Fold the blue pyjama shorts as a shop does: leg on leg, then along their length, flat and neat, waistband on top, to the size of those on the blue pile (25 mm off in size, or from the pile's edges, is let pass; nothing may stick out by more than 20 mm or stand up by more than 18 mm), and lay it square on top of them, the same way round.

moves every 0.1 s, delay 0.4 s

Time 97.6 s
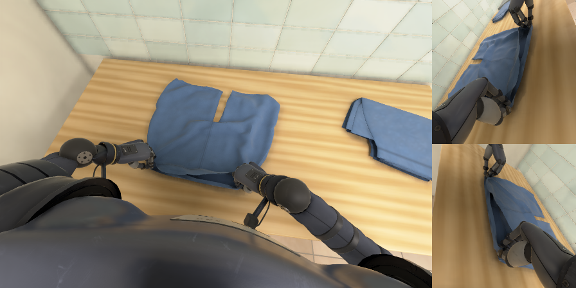C564 R518642282500600500435500576000t516539624i521553626m503548626r488547622l472549609e598614220 L438643301500600500414500450000t517462623i522449626m505454625r488453622l472451609e373580227 E514563

R504500501t501515493i499492496m501503498r499511501l499507501e507496503 L495500502t501486494i499504498m499495499r499489501l499494501
R504500500501500499500t499492499i499511499m500514500r499520500l498518501e508495504 L495499502t499508501i499487501m499478503r499479500l498482501
R504499500t498481501i499517500m499524501r499523501l499522500e507496503 L495499502t498517502i499485499m499477501r499478500l500479500
R504499500t497477502i499518500m498521500r501513499l501516499e507496504 L496499502t498522502i499481498m500480500r501485499
R503499501t499484501i500513499m499516498r501508499e507495506 L497498502t499514501i500487498r501492499
R502498501t500495500i500504499m498509497r501503499l501505499e507495507 L498498502t500504500i500494500r501497500l501495499
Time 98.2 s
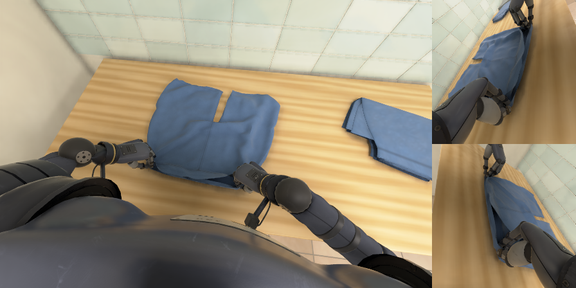C564 R519642282500600500435500576000t517541623i522555627m506552626r487553622l472553610e599613220 L438643301500600500414500450000t517460622i522446627m504451625r487447622l472447610e373579227 E514563

R502498501i500500499m500502499e506495506 L499498501m500499500
Rt500501500i500499500m500497501e504497504 Ll500497500
R500499500
hold
Rm500498500
